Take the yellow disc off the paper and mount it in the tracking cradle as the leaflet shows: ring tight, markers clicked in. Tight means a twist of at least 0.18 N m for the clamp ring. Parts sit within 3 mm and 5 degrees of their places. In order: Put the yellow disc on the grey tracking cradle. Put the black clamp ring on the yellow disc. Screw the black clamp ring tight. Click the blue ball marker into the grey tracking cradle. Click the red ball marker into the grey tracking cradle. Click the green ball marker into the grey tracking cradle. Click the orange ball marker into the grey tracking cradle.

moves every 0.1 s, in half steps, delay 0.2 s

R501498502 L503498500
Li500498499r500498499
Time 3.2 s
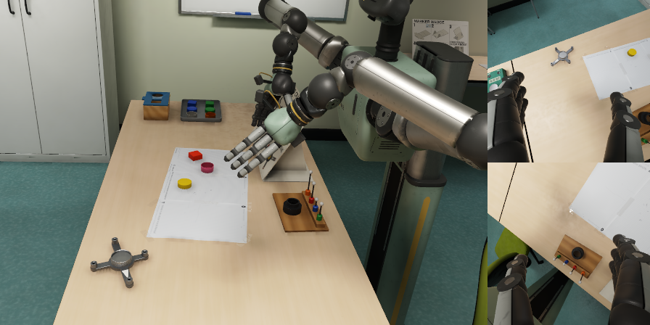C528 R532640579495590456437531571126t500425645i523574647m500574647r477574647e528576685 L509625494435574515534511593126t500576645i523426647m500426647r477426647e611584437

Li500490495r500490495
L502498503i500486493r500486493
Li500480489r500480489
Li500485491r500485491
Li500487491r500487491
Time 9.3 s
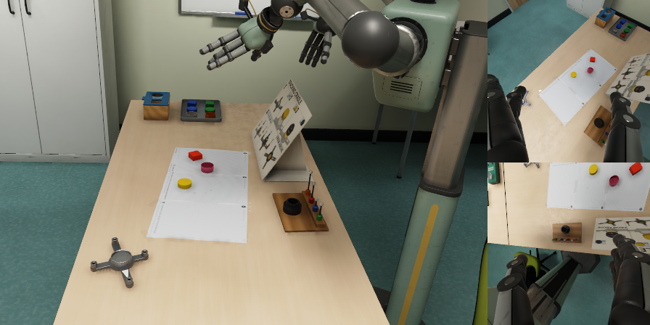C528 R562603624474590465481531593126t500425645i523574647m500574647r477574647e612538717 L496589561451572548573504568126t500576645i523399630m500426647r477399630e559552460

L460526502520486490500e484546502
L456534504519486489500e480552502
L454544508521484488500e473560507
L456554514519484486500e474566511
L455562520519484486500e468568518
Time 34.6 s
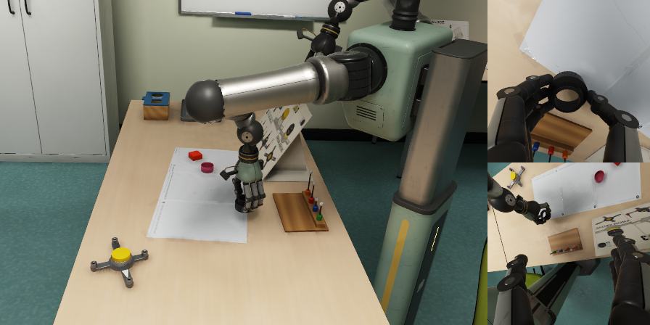C528 R558618621465590473506531595126t500425645i523574647m500574647r477574647e630553698 L509700560500600500439500579054t500535645i523468647m500463647r477472646e485597501

L439494453498412501500
L438494456498412501500
L438494456500412500500
L441494456500414500500i500506498
L440494454498412501500
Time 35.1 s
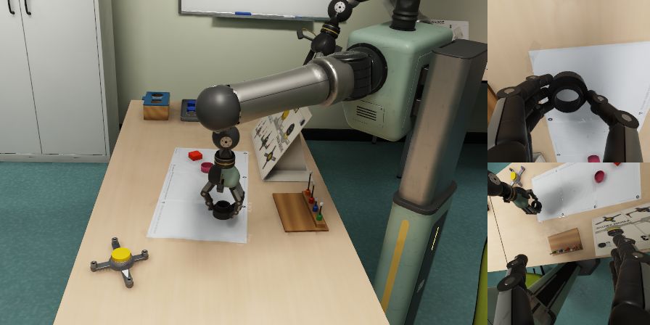C528 R558618621465590473506531595126t500425645i523574647m500574647r477574647e630553698 L490699546500600500400500500054t500535645i523468647m500463647r477472646e494594481

L440494454498412501500
L440494454500412500500
L440494457501412502500
L441494456498414501500
L440492454498412501500
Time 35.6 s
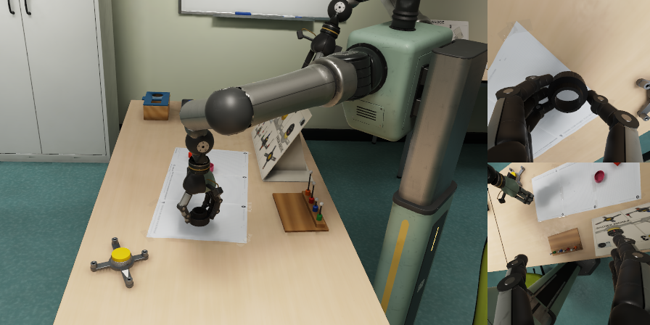C528 R558618621465590473506531595126t500425645i523574647m500574647r477574647e630553698 L473697534500600500433500426054t500535645i523468646m500463647r477472646e499592474

L440492454500412500500
L441494456500412500500
L441494456498412501500e495496504
L440494457500412503500e492492506
L438492456500412503500
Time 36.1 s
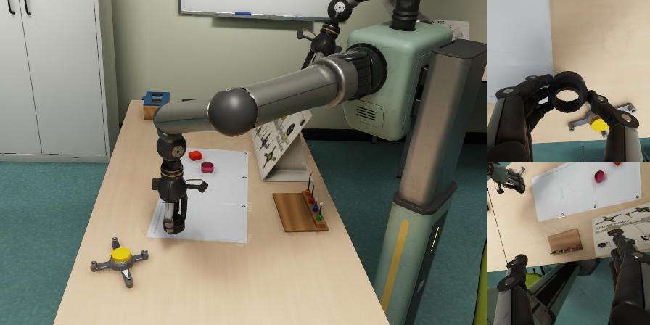C528 R558618621465590473506531595126t500425645i523574647m500574647r477574647e630553698 L458696522501600500502500400054t500535645i523468646m500463647r477472646e500591472

L440492454500412500500
L441494456500414500500
L441494456498412501500
L444498456498412501500
L449504463500414503500
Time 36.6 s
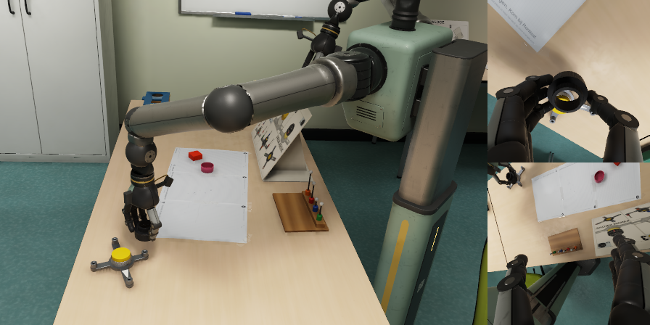C528 R558618621465590473506531595126t500425645i523574647m500574647r477574647e630553698 L441695510500600500575500434054t500535645i523468646m500463647r477472646e498591475

L457508467500412503500
L467512475498416501500
L481518484500432500500
L493522493500450500500
L502514499500472503500
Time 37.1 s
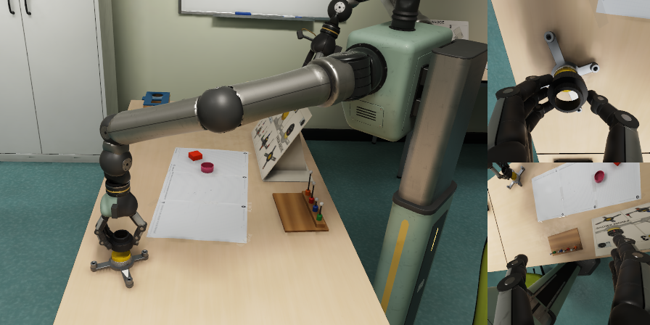C528 R558618621465590473506531595126t500425645i523574647m500574647r477574647e630553698 L429697500500600500600500508054t500535645i523468646m500463647r477472646e494594482

L503502500
hold
hold
L506508505
L507516510
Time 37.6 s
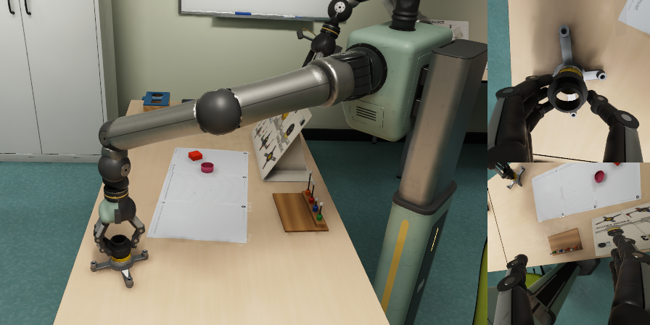C528 R558618621465590473506531595126t500425645i523574647m500574647r477574647e630553698 L428700500499600500597501526054t500535645i523468646m500463647r477472646e493596483

L507520507
L504518502502500499500
L503518500
L503516500500508500500
L502508499498546501500e494496512
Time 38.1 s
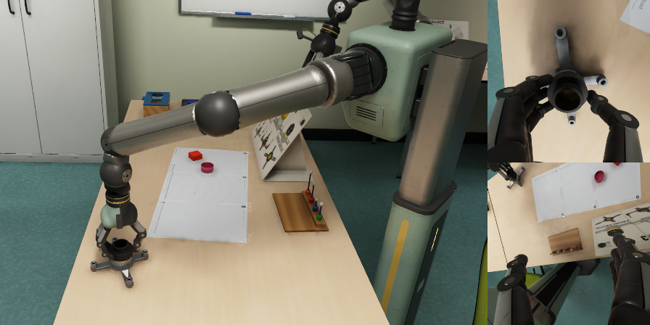C528 R558618621465590473506531595126t500425645i523574647m500574647r477574647e630553698 L429705501500600500597500525054t500535645i523468646m500463647r477472646e492598484

L503502500500586500500
L503500500502606499500
L501500502502612499500
L501500502500614500500
L504500502500614500500
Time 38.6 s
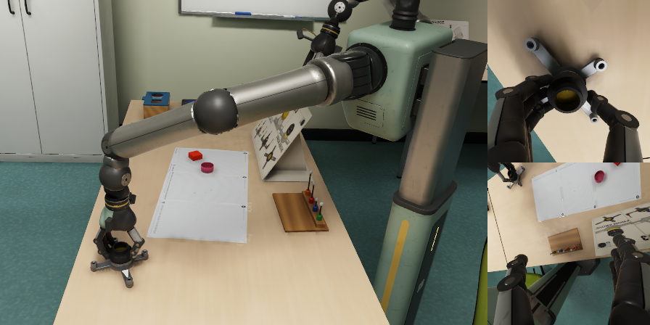C528 R558618621465590473506531595126t500425645i523574647m500574647r477574647e630553698 L428707500500600500589500454054t500535645i523468646m500463647r477472646e491597486

L504500502500614500500e491492511
L504500502500614500500
L505500504499614498500
L505500504499612498500
L505500504500612500500
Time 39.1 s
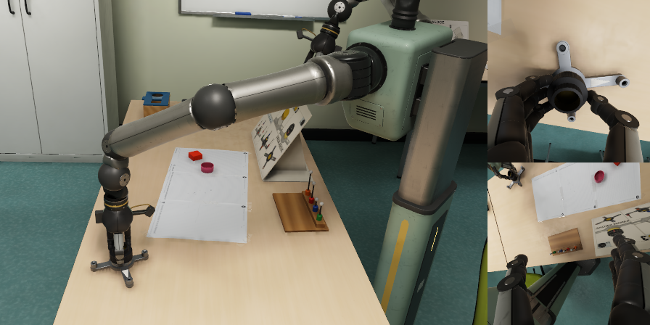C528 R558618621465590473506531595126t500425645i523574647m500574647r477574647e630553698 L428707501500600500504500400054t500535645i523468645m500463647r477472646e490595488

L507500503502612499500
L507500503502610499500
L507500503500612500500
L507500503500614500500e500506503
L506500501500612500500
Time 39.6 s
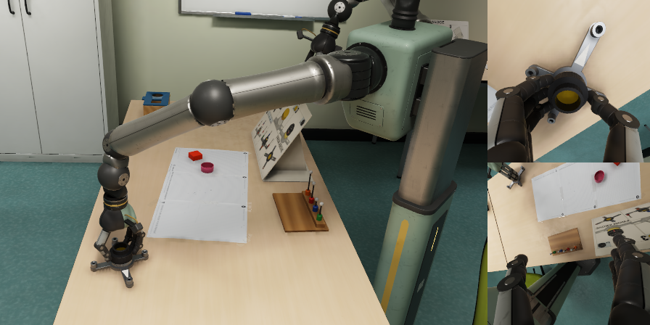C528 R558618621465590473506531595126t500425645i523574647m500574647r477574647e630553698 L427707502500600500416500445054t500535645i523469645m500463647r477472646e489593489

L507500500500612500500
L507500500500610500500
L507500500500610500500e497504502
L507500500500610500500t500489499i500504500m500510498
L506500498500610500500e498506501
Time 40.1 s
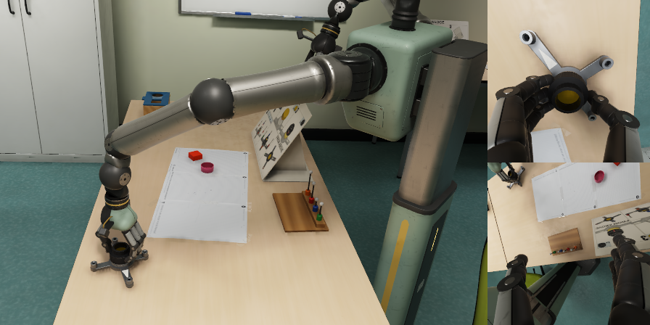C528 R558618621465590473506531595126t500425645i523574647m500574647r477574647e630553698 L428707502500600500411500545054t500535645i523469645m500463647r477472646e490593489

L506500498500610500500
L506500498500610500500
L506500498502604499500t500492499i500503500m500508499e497506502
L504500499499566498500t500497500i500501500m500503500
L504500499500524500500t500501500i500500499m500501500r500499500
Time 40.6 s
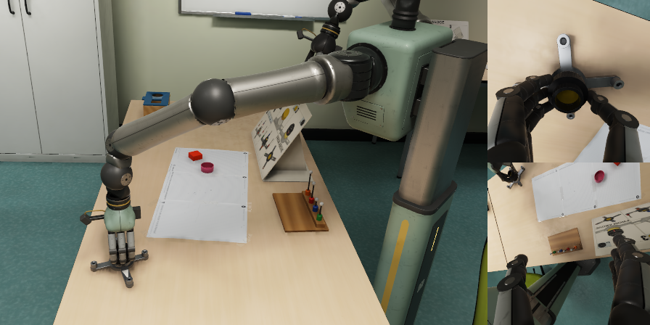C528 R558618621465590473506531595126t500425645i523574647m500574647r477574647e630553698 L429707502500600500482500598054t500535645i523468646m500463647r477472646e490592488

L503500500500504500500t500501500i500499500m500499500
Lt500501500r500498500
Lt500501500i500499500m500499500
Lt500504500i500497500m500497500r500496500
Lt500508500i500492500m500493500r500491500
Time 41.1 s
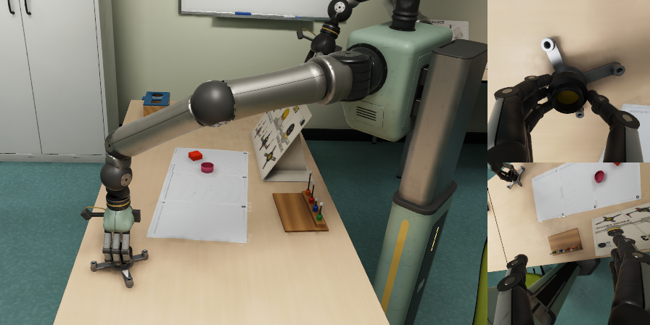C528 R558618621465590473506531595126t500425645i523574647m500574647r477574647e630553698 L429707502500600500501500600058t500537645i523467646m500461647r477471646e490593488

Li500491501m500493500r500488501
Li500494501m500496500
Lt500502500m500499500
Li500499500m500502500
L503496500500492500500m500503500
L503496500500454500500
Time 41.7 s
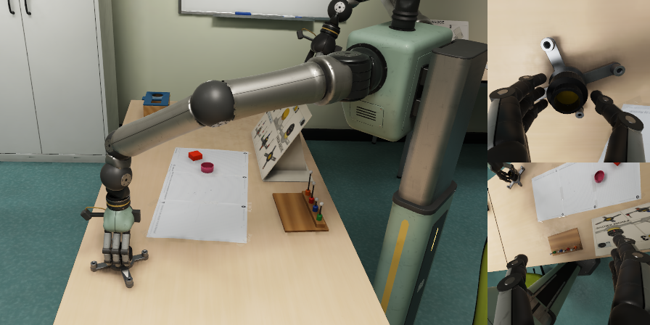C528 R558618621465590473506531595126t500425645i523574647m500574647r477574647e630553698 L429707502500600500501500600071t500544645i523458647m500455647r477459647e490593488

L500498500498414501500
L500498500498394501500
L501498502500390500500
L500496500500390500500
L502496499498390501500
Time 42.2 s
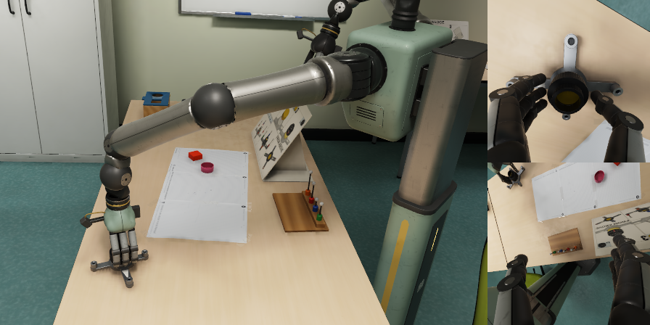C528 R558618621465590473506531595126t500425645i523574647m500574647r477574647e630553698 L429707502500600500450500586069t500544645i523458647m500457647r477458647e490595488

L502498499498388501500
L502498499500388500500
L502498499500388500500
L502498499498390501500e496506505
L502496499498390501500
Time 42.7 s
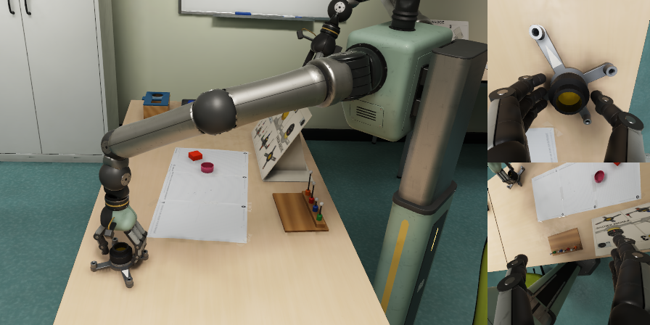C528 R558618621465590473506531595126t500425645i523574647m500574647r477574647e630553698 L428707502500600500400500500069t500544645i523458647m500457647r477458647e491598487

L503496500500390500500
L506498498500390500500
L503498500500390500500
L503498500498388501500
L503498500498388501500
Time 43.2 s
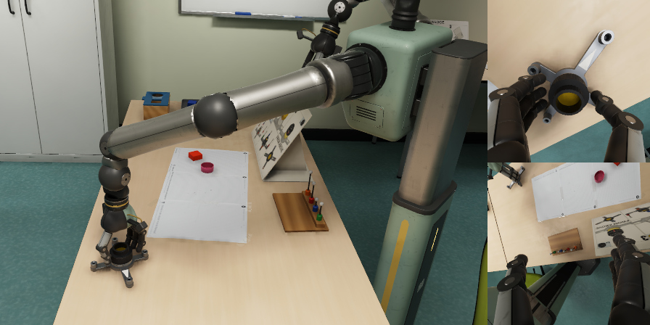C528 R558618621465590473506531595126t500425645i523574647m500574647r477574647e630553698 L428707501500600500458500409069t500544645i523458647m500457647r477458647e492600486

L503496500500390500500
L504496499500388500500e498504504
L504498499500390500500
L501496502500390500500
L503498500500388500500
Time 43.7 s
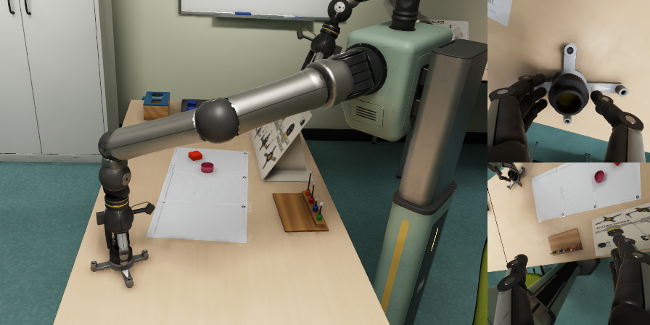C528 R558618621465590473506531595126t500425645i523574647m500574647r477574647e630553698 L428707501500600500557500418069t500544645i523458647m500457647r477458647e492602486

L503498500498390501500
L504496499498390501500
L503496500500398500500
L503498500500434500500
L503498500
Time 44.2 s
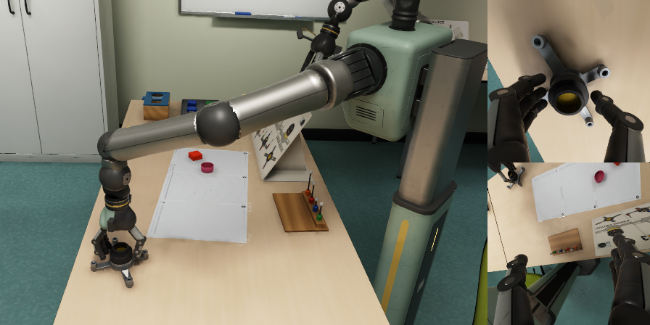C528 R558618621465590473506531595126t500425645i523574647m500574647r477574647e630553698 L428707501500600500600500507069t500544645i523458647m500457647r477458647e493605486

hold
hold
Lt500499500i500502500m500502500r500501500
Lt500495500i500505500m500505500r500505500
Lm500508500
Lt500495500i500505500m500505500r500505500
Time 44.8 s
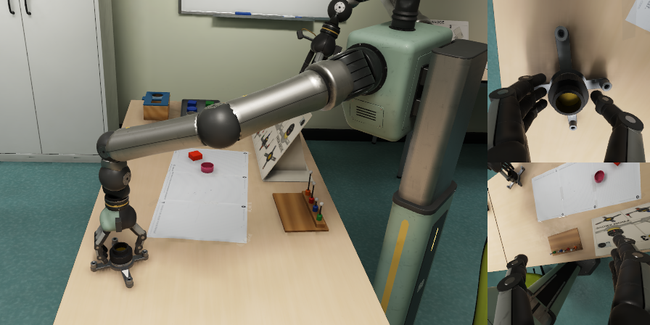C528 R558618621465590473506531595126t500425645i523574647m500574647r477574647e630553698 L428707501500600500597500526068t500544645i523458647m500458647r477458647e493605486

Lt500495500i500505500m500505500r500505500
Lt500495500i500505500m500500499r500505500
Lt500499500i500501500m500501500r500501500
Lt500496499i500501499m500503499r500501499
Lt500492498i500502499m500506499r500503499
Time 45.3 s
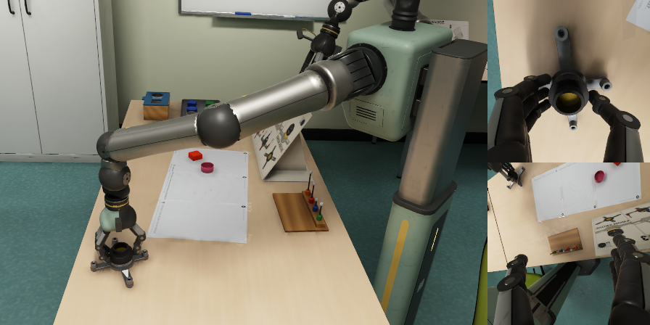C528 R558618621465590473506531595126t500425645i523574647m500574647r477574647e630553698 L428707501500600500597500525058t500538645i523465647m500462647r477466647e493605486

Lt500489498i500504499m500508499r500504499
L503498500500506500500t500490498i500503500
L503496500500546500500t500489498i500504500m500510499r500504500
L501496502500588500500i500504500
L501496502501608502500t500489498m500511499r500504500e495488504
L503496500503610500500
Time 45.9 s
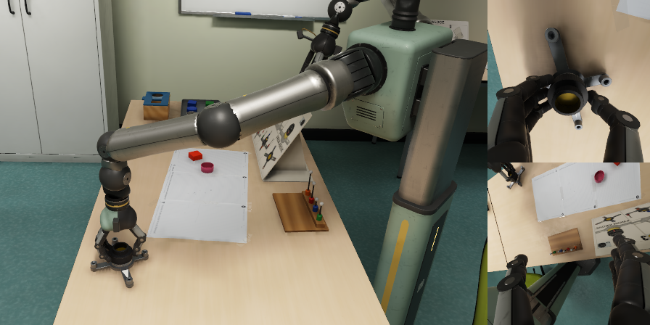C528 R558618621465590473506531595126t500425645i523574647m500574647r477574647e630553698 L428707501500600500600500492055t500536645i523470646m500463647r477470646e493604486

L503498500502610499500
L502498503500610500500
L504496502500612500500t500490499i500501500m500510499r500502500
L504496502500610500500r500501500
L504498502500612500500
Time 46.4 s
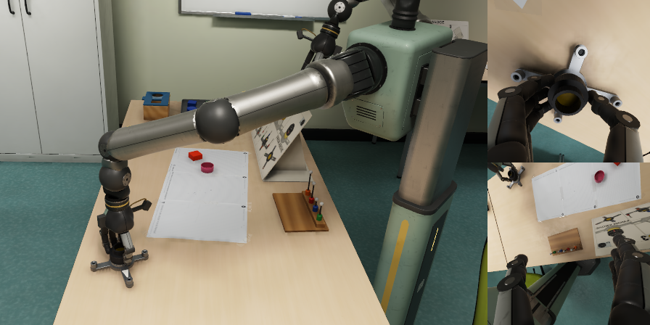C528 R558618621465590473506531595126t500425645i523574647m500574647r477574647e630553698 L428707501500600500554500416055t500536645i523470646m500463647r477470646e493602486

L504498502502610499500t500491499
L505496504502612499500m500509499e493490507
L505498504500610500500i500501500
L506498501500610500500i500499500
L506498501500610500500
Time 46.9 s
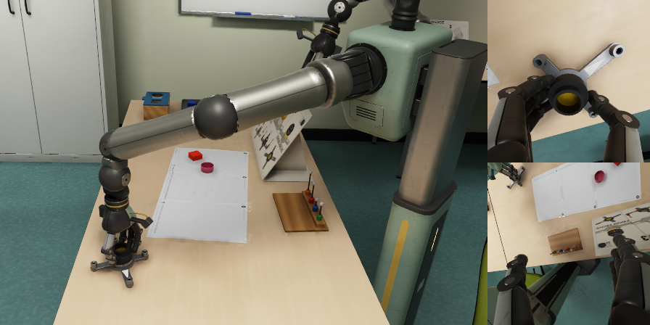C528 R558618621466590473506531595126t500425645i523574647m500574647r477574647e630553698 L428707501500600500445500416055t500537645i523470646m500464647r477470646e492600486

L506498501502612499500
L506498501502610499500
L506498501500612500500i500501500
L507498500500610500500e491488509
L507498500500610500500
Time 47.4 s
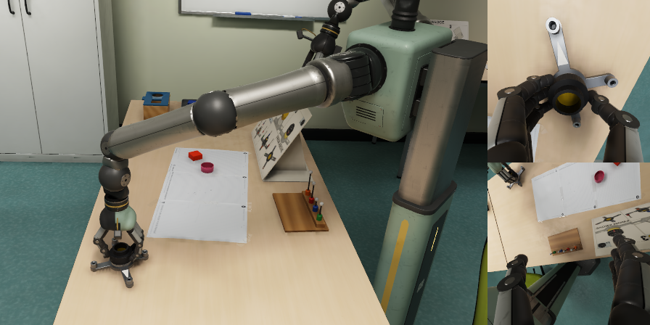C528 R557618621465590473506531595126t500425645i523574647m500574647r477574647e630553698 L428708501500600500400500505055t500537645i523470646m500464647r477470646e491598487

L507498500500612500500
L506498498499610498500
L504498499499610498500
L504498499502610499500
L506498498502604499500t500493499m500506500
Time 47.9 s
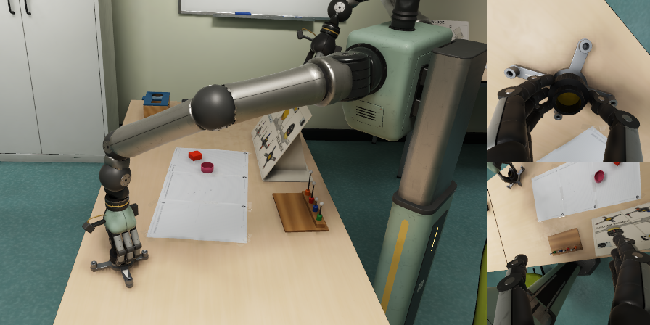C528 R558618621465590473506531595126t500425645i523574647m500574647r477574647e630553698 L428708501500600500453500588055t500536645i523470646m500463647r477470646e490595488

L504498499500564500500t500498500m500502500r500501500
Lt500501500i500499500m500499500r500499500
L503498498
L503498498500500500500t500501500i500499500r500498500
Lt500501500i500498500m500499500r500498500
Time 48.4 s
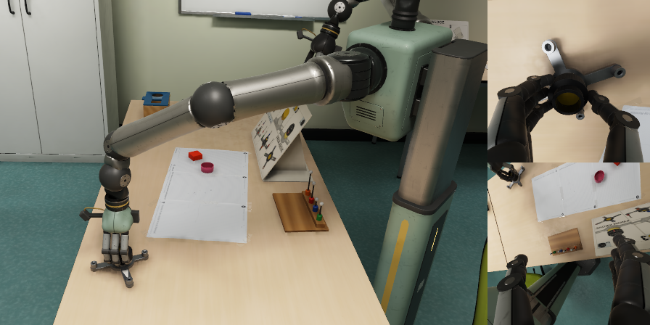C528 R558618621465590473506531595126t500425645i523574647m500574647r477574647e630553698 L428708501500600500501500600058t500538645i523469646m500462647r477470647e490594488

Lt500503500i500496500m500497500r500496500
Lt500507500i500491500m500493500r500491500
Lt500509499i500490500r500489500
L503496500t500505499m500497499
Lt500501500
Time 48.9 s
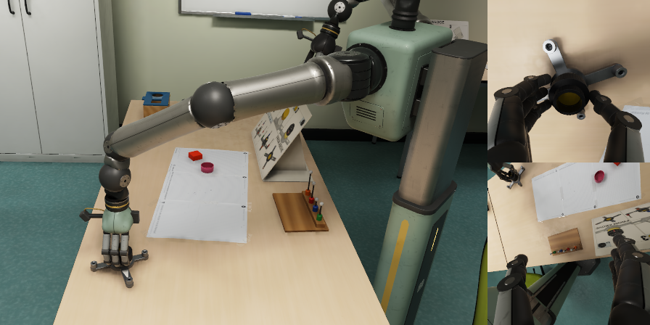C528 R558618621465590473506531595126t500425645i523574647m500574647r477574647e630553698 L428708501500600500501500600066t500542645i523464646m500458647r477464647e490594488

Lm500501499
L503498500500492500500m500501500
L503498500500454500500
L503496500498414501500
L503496500498392501500
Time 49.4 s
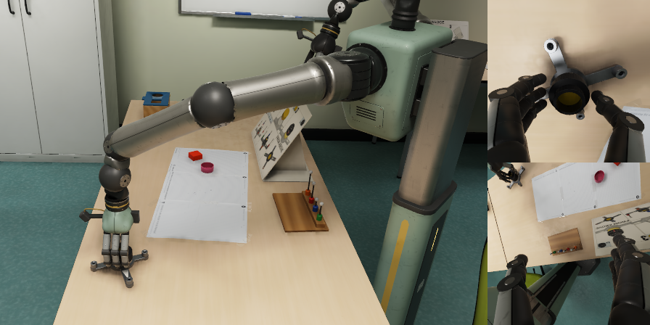C528 R558618621465590473506531595126t500425645i523574647m500574647r477574647e630553698 L428708501500600500495500600070t500545645i523458646m500457646r477458647e490594488

L503498500500388500500
L503498500500390500500e496506505
L504496499498392501500
L502496503498390501500
L504498499500390500500
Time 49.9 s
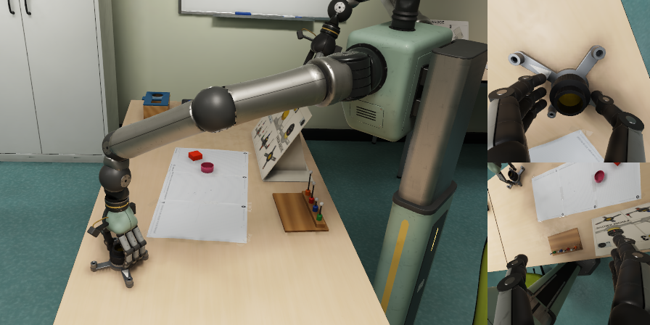C528 R558618621465590473506531595126t500425645i523574647m500574647r477574647e630553698 L428708501500600500413500550069t500545645i523458646m500457646r477457647e491596487

L503498500500388500500
L503498500500390500500
L502498503500392500500
L503496500498392501500
L503496500498390501500
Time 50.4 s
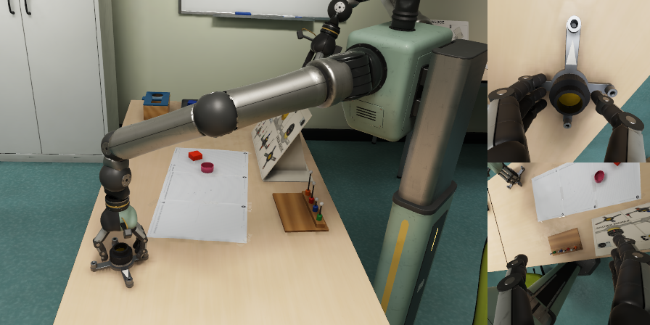C528 R558618621465590473506531595126t500425645i523574647m500574647r477574647e630553698 L428708501500600500413500450069t500545645i523458646m500457646r477457647e491599486

L503496500500388500500
L503498500500388500500e496506508
L502498499500388500500
L501496502500388500500
L503498500500388500500
